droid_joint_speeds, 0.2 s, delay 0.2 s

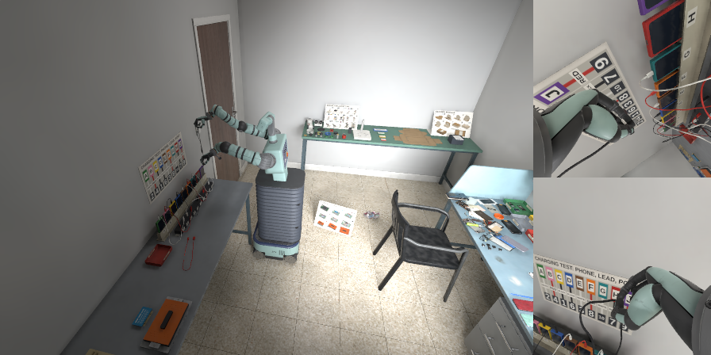R joints 119 9 -22 44 70 -93 93, 602 151 1360, 17 64 -75, 98 -6 17, 0, tips 15 32 90, 17 42 91, 5 37 54. L joints 116 27 -111 79 110 -138 100, 588 172 1063, -9 95 -30, -100 -9 0, 1, tips 13 -31 104, 18 -45 104, 2 -43 105. Torso joints 232. Base. Camera -266 1883 2147, 16 -82 -55, -98 -19 -1

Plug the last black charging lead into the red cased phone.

[0.07, 0.00, 0.12, 0.22, -0.04, -0.25, 0.16, 0.99, 0.000, 0.000, 0.000, 0.000, 0.000, 0.000, 0.000, 0.000, 0.000, 0.36, 0.01, -0.26, 0.21, 0.17, 0.17, 0.08, 1.00, 0.000, 0.000, 0.000, 0.000, 0.000, 0.000, 0.000, 0.000, 0.000, -0.098, 0.000, 0.000, 0.00]
